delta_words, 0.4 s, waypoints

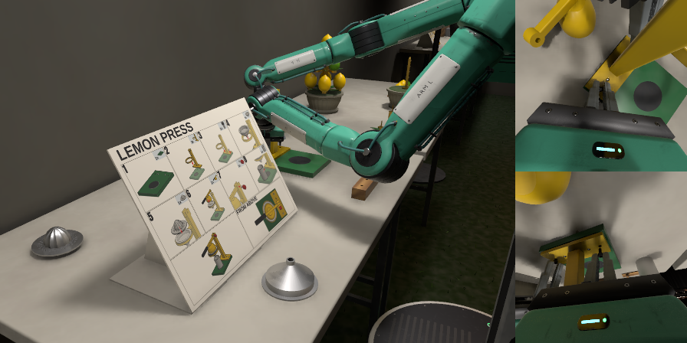R 73 441 1342, 39 85 -34, 65 1 76, 9. L 21 454 1245, 0 86 52, 100 -1 1, 9. Base. Camera 500, 0 39 92, 100 0 0

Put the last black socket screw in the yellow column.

R down 8 away 1 tipnear 1 close 8 L down 1 tipaway 0 close 9 B500500500
